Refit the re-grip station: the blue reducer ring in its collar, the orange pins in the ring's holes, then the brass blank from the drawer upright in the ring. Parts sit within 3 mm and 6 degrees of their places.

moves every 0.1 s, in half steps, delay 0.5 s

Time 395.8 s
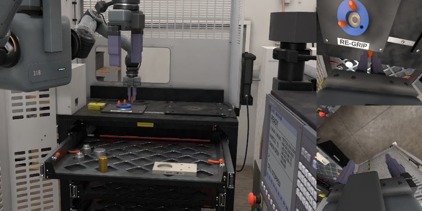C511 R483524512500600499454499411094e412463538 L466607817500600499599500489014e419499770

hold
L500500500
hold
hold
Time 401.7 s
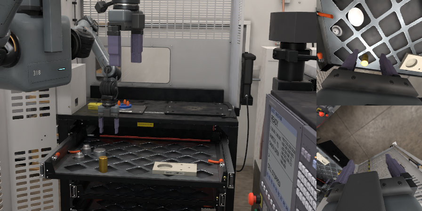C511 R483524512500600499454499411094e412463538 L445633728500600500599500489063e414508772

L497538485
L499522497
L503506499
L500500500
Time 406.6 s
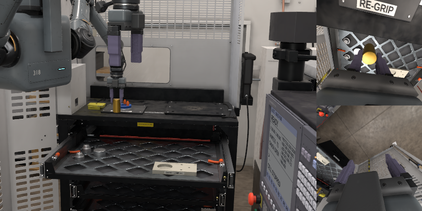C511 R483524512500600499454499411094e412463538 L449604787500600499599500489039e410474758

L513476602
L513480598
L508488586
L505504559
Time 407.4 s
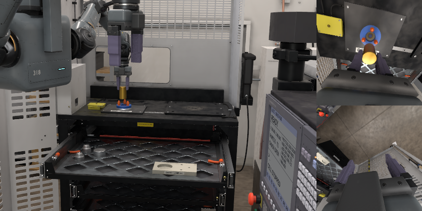C511 R483524512500600499454499411094e412463538 L454594830500600499599500489039e425485765

hold
hold
L499508502
L499520502
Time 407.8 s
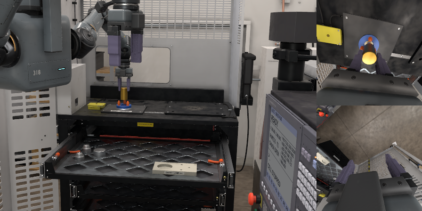C511 R483524511500600499454499411094e412463538 L455598836500600499599500489039e430492767

L501524498
L500520500
L499516502
L500512500
L502510501
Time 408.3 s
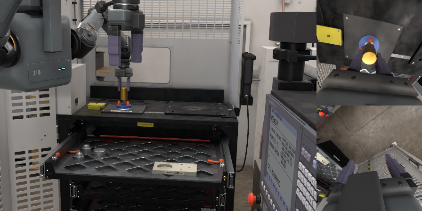C511 R483524512500600499454499411094e412463538 L454598837500600499599500489039e430493768

L501510503
L499510502
L499510502
L499510502
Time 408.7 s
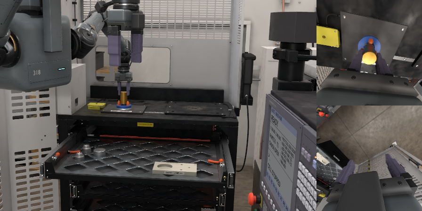C511 R483524512500600499454499411094e412463538 L454604836500600499599500489039e430496769

L501508503
L501504503
hold
hold
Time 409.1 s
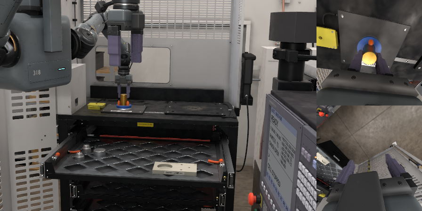C511 R483524512500600499454499411094e412463538 L454608836500600499599500489039e430499770

L500494500
hold
hold
hold
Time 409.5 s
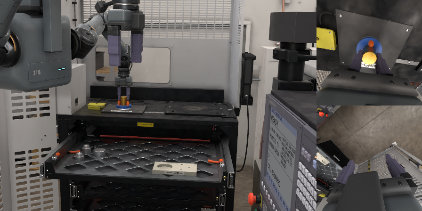C511 R483524512500600499454499411094e412463538 L454610836500600499599500489039e431501770

L501500503500500500514
L501500503500500500511
hold
hold
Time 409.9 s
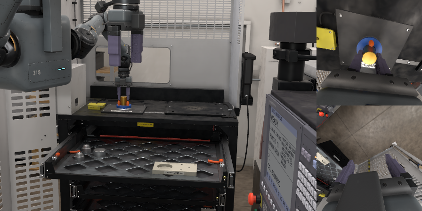C511 R483524512500600499454499411094e412463538 L454610836500600499599500489039e431500770

L501498498500500500514
L499480497
L499458495
L496440479
L491434456
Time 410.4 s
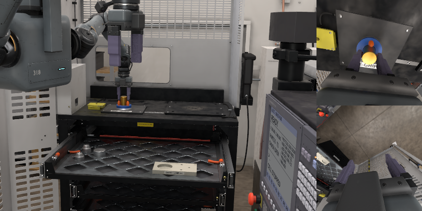C511 R483524512500600499454499411094e412463538 L454610837500600499599500489050e431501770

L485446434
L481464417
L485476426
L491484448
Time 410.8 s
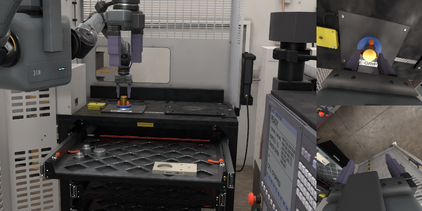C511 R483525512500600499454499411094e412463538 L454606836500600500599500489057e430497769

L493494473
L496498491
hold
L500500500
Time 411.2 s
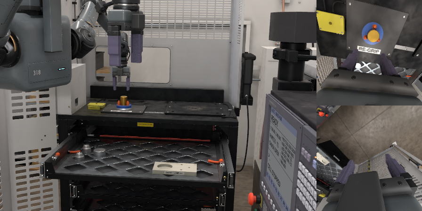C511 R483525512500600499454499411094e412463538 L451594823500600500599500489064e421480763

hold
hold
hold
hold
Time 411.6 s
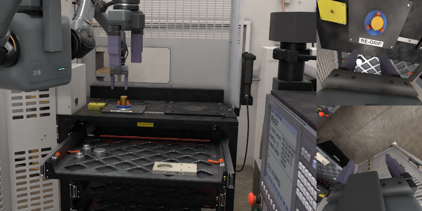C511 R483524512500600499454499411094e412463538 L450592815500600500599500489064e418476760

hold
hold
hold
hold
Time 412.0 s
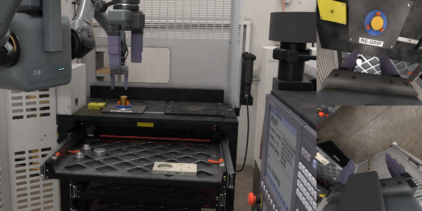C511 R483524512500600499454499411094e412463538 L450592815500600499599500489064e418476760

hold
hold
hold
hold
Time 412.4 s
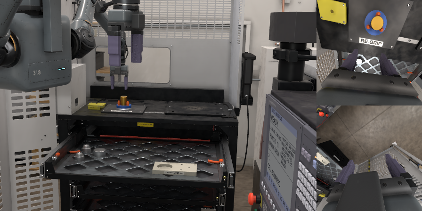C511 R483524512500600499454499411094e412463538 L450592815500600499599500489064e418476760

done
